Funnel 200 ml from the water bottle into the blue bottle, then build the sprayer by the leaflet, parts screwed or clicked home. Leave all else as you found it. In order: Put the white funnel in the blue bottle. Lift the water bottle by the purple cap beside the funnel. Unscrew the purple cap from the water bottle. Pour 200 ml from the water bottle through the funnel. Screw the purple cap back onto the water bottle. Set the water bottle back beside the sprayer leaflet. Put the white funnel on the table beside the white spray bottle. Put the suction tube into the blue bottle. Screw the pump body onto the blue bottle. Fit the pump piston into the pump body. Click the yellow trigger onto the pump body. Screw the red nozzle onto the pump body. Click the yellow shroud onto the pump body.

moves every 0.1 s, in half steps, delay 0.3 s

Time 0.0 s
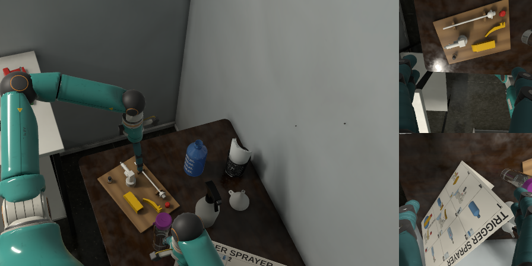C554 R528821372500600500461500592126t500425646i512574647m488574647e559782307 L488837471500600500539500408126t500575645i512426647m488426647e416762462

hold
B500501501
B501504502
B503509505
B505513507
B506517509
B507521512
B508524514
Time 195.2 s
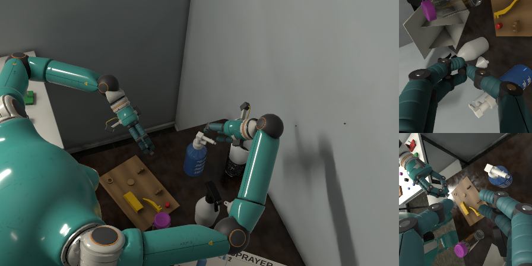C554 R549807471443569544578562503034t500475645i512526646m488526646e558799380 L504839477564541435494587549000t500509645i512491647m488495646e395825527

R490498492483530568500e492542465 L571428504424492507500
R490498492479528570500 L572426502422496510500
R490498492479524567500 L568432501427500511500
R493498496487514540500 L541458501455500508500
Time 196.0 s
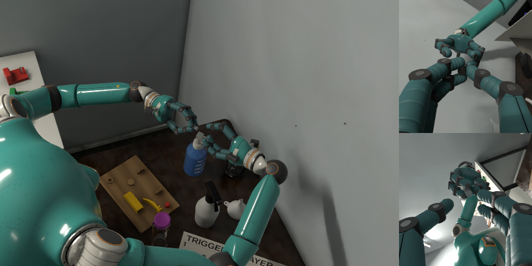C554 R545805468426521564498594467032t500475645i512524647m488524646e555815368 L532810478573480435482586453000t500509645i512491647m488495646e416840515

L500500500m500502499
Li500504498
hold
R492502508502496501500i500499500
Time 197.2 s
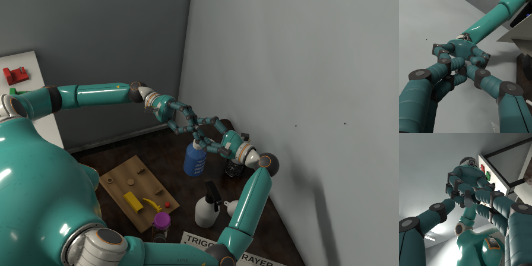C554 R538807474422517560496595468026t500478645i512520646m488521646e553818375 L532810478573479435483586452000t500509645i512491647m488495646e416840515

Rt500502501i500496500m500498501
Rt500504500i500494500m500495500
Rt500504500
Rt500505500i500495500m500494500
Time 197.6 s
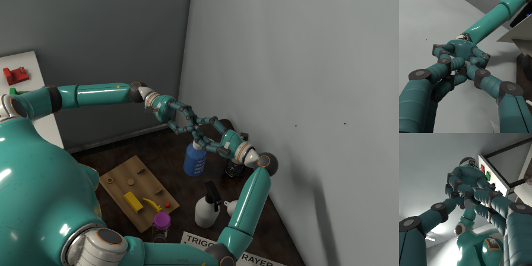C554 R538807474422517560496595468024t500479645i512519647m488521646e553818375 L532810478573479435483586452000t500509645i512491647m488495646e416840515

Rt500505500i500494500m500494500
Rt500505500i500494500m500493499
Rt500505500i500494500m500492499 Lt500496498m500503499
Rt500505500i500494500m500492499 Li500505498m500504499
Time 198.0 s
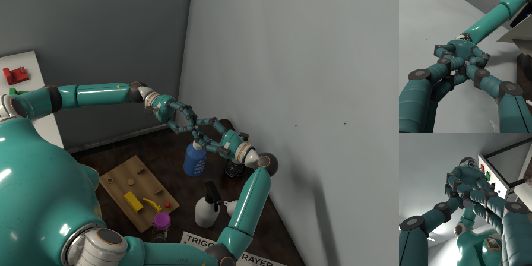C554 R538807474422518560497595468015t500484645i512513647m488518648e553818375 L532810478573479435483586452000t500508645i512491647m488495646e416840515

Rt500505500m500492499 Lt500496498
R499498502t500501500m500491498 Lm500505498
Rt500499500m500491498 Li500506498
Rt500502500i500497499m500497499
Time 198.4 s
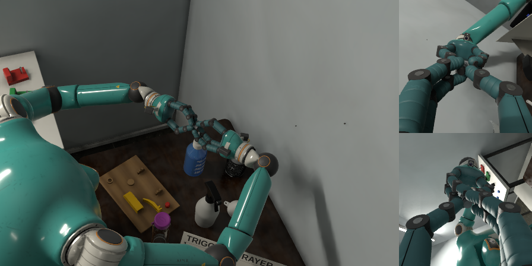C554 R539807474422518560497595468004t500490646i512507647m488514648e553818374 L532810478573479435483586452000t500507644i512490647m488494646e416840515

Rt500507498i500495498m500497499
Rt500510496i500493497m500495498
Rt500507497i500494498m500495498
Rt500501499i500498499m500498499
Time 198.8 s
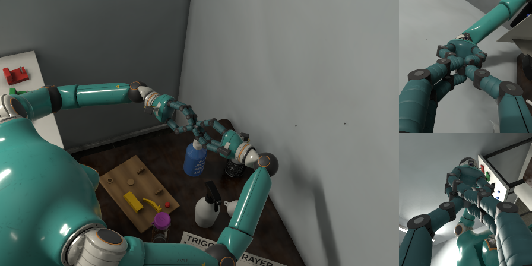C554 R539807474422518560497595468002t500489646i512506647m488511648e553818375 L532810479573479436483586452000t500508644i512490647m488495646e416840515

Rt500497501i500501500m500501500
Rt500496501i500503500m500502500
Rt500495500i500504500m500503500
Rt500495500i500505500m500504500
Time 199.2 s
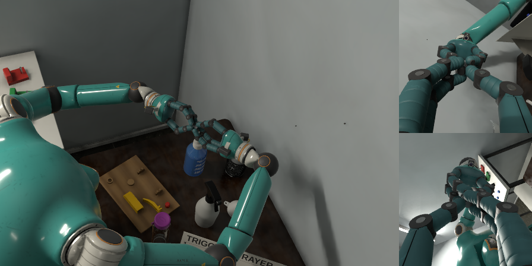C554 R539807474422518560497595468001t500491646i512506647m488512648e553818375 L532810479573479436483586452000t500508644i512490647m488495646e416840515

Rt500492500i500513500m500508499
Rt500495499i500513499m500507498 Lt500496499i500505498m500503499
Ri500512499 Lt500497499i500504498m500502499
Ri500503500m500505500
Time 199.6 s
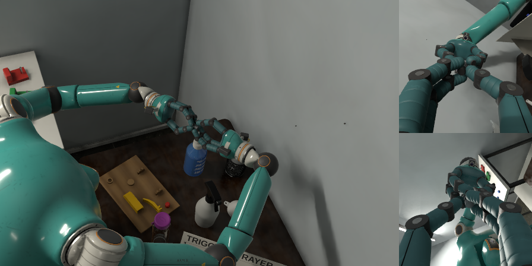C554 R538807474422517560496595468011t500485646i512510647m488516648e553818375 L532810478573479435483586452000t500508644i512491647m488496646e416840515

Ri500498500
Ri500496501
R501502498
hold
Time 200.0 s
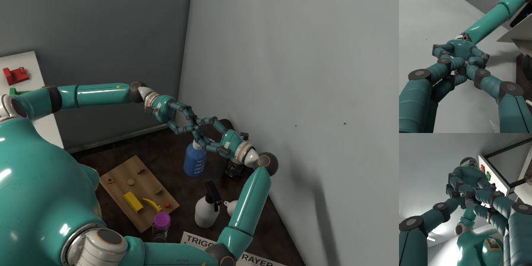C554 R538807475422517560496595468022t500481645i512521646m488519645e553818375 L532810478573479435483586452000t500509645i512491647m488496646e416840515

Rm500501501
Rt500503500i500495499m500497500
Rt500504500i500494499m500496500
Rt500504500i500495500m500495500
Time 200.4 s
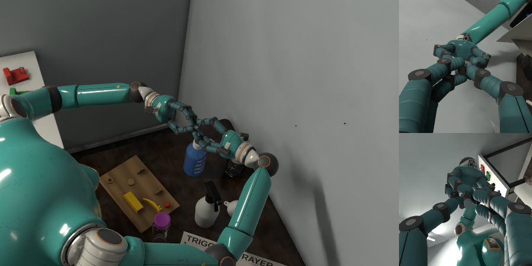C554 R539807474422517560496595468022t500481645i512518647m488522646e553818374 L532810478573479435483586452000t500509645i512491647m488496646e417840515

Rt500504500i500496500m500496500
Rt500504500i500496500m500495500
Rt500504500i500495500m500495500
Rt500504500i500495500m500495500
